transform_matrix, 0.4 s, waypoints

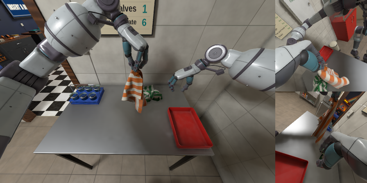R 617 -262 1105, 0 0 -100, 17 98 0, 40, tips 21 28 153, 30 88 154, 5 88 155. L 565 10 1287, 0 0 -100, 45 89 0, 0, tips 19 -46 154, 30 -62 155, 5 -60 154. Base. Head 0 43. Camera 169 0 1500, 73 0 -68, 0 -100 0
right matrix: -0.985 0.173 0.005 0.617 0.173 0.985 -0.004 -0.262 -0.005 -0.004 -1.000 1.105; gripper: 0.040; thumb: 0.021 0.028 0.153; index: 0.030 0.088 0.154; middle: 0.005 0.088 0.155
left matrix: -0.893 0.450 0.005 0.565 0.450 0.893 -0.005 0.010 -0.006 -0.002 -1.000 1.287; gripper: 0.000; thumb: 0.019 -0.046 0.154; index: 0.030 -0.062 0.155; middle: 0.005 -0.060 0.154
base: 0.000 0.000 0.000
head: 0.000 0.750

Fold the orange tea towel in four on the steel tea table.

right matrix: -0.985 0.173 0.005 0.616 0.173 0.985 -0.005 -0.261 -0.005 -0.004 -1.000 1.106
left matrix: -0.870 0.493 0.001 0.533 0.493 0.870 -0.002 0.074 -0.001 -0.001 -1.000 1.241; thumb: 0.026 -0.082 0.139; index: 0.028 -0.039 0.144; middle: 0.007 -0.051 0.148
base: 0.000 0.001 0.000
